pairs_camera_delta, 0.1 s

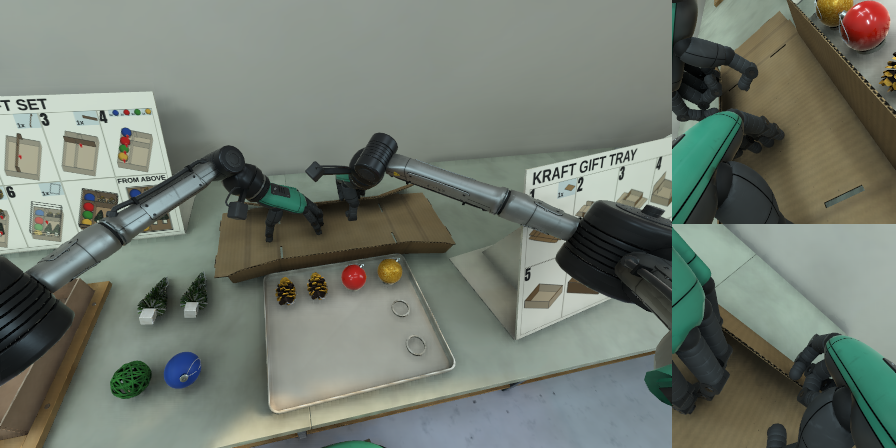R 22 -36 659, -3 73 68, -24 -67 70, 29, tips 16 17 107, 16 78 107, 6 44 74, -10 40 66, -22 39 60. L -96 21 631, -1 69 72, -97 18 -18, 96, tips 15 10 123, 21 -103 125, 4 -104 125, -12 -104 122, -28 -101 104. Base. Head -14 38. Camera 484, 3 -70 -71

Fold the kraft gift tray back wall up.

R: position x=+2 y=+7 z=+9 rotation rx=-1.5 ry=+0.3 rz=-0.4 grip=+4 thumb thumb_x=+0 thumb_y=+0 thumb_z=+0 index index_x=-2 index_y=+6 index_z=+5 middle middle_x=+0 middle_y=-1 middle_z=-1 ring ring_x=+0 ring_y=+0 ring_z=+0 little little_x=+0 little_y=+0 little_z=+0 | L: position x=-1 y=+8 z=+8 rotation rx=-1.1 ry=-0.7 rz=+0.9 grip=-12 thumb thumb_x=+1 thumb_y=-4 thumb_z=+1 index index_x=+0 index_y=-1 index_z=+0 middle middle_x=+0 middle_y=+3 middle_z=+1 ring ring_x=+0 ring_y=+1 ring_z=+0 little little_x=+0 little_y=-2 little_z=+0 | base forward=+0 left=+0 turn_left=+0.0
